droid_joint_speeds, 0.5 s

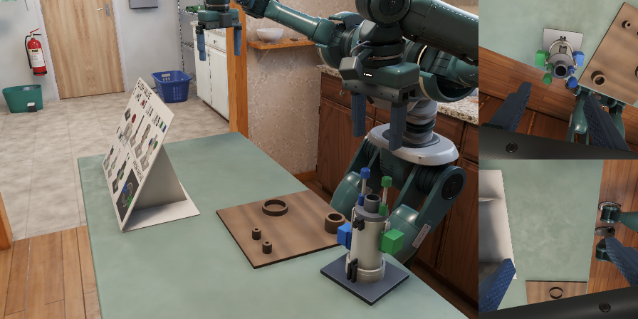R joints 119 42 -94 87 -69 106 -56, 473 -220 332, 0 1 -100, -97 -24 0, 110. L joints 114 65 -93 80 -81 116 27, 442 440 298, -9 -1 -100, 18 -98 0, 64. Torso joints 380. Base. Camera 887 956 546, -34 -85 -40, -93 38 -3

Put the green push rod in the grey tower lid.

[0.00, 0.00, 0.00, 0.00, 0.00, 0.00, 0.00, 0.00, 0.01, -0.01, -0.02, -0.01, 0.00, -0.01, 0.00, 0.40, 0.002, 0.000, 0.000, 0.000]
